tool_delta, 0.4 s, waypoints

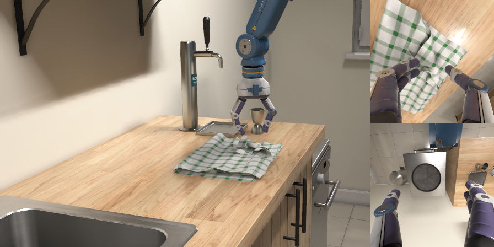R 375 6 1960, 0 100 0, -41 0 -91, 126, tips 0 -75 146, 12 74 147, -12 74 147. L 180 363 1422, 0 100 1, 100 0 9, 50, tips 0 34 145, 12 -33 146, -12 -33 146. Camera 1340, -1 23 97, 100 4 0

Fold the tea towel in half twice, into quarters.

R500500500 L484456498500499471501t500500500i500500500m500500500
